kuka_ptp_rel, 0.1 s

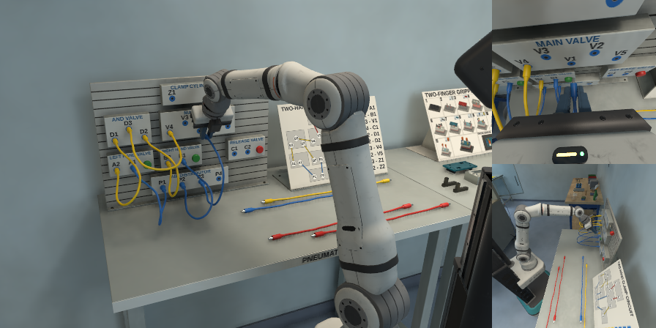R joints 37 13 87 -16 42 24, 542 -420 243, 38 -52 -77, -81 -59 0, 13. Torso joints 340. Base. Camera 149 679 606, 22 -90 -37, -97 -24 0

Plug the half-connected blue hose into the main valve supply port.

PTP_REL {A1 0.04, A2 0.48, A3 -0.84, A4 0.29, A5 0.67, A6 -0.37}
GRIP(0.0)
